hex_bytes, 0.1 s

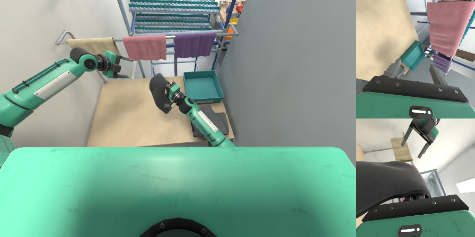R -99 486 498, -71 -24 66, 16 -97 -19, 4. L -274 448 547, 47 67 58, 39 -74 54, 80. Base. Head 0 62. Camera 901, 0 88 47, 100 0 0

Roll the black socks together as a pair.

7F38027FE7F27F68F0FED800800800800800800456800800800800800
